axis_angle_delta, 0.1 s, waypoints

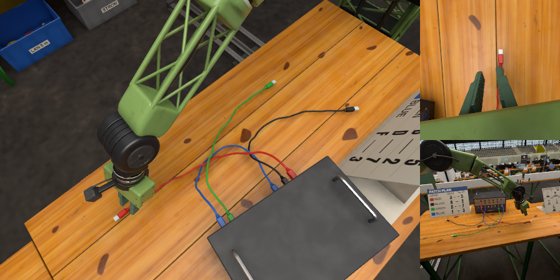R 1242 75 71, 41 9 -91, 21 -98 -1, 25. Base. Camera 1148 318 726, -25 -34 -91, -75 66 -4

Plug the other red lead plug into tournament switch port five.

position: 2.9 -1.8 -3.7; rotation: -0.02 -0.03 -1.00 10.8
base: 0.0 0.0 0.0
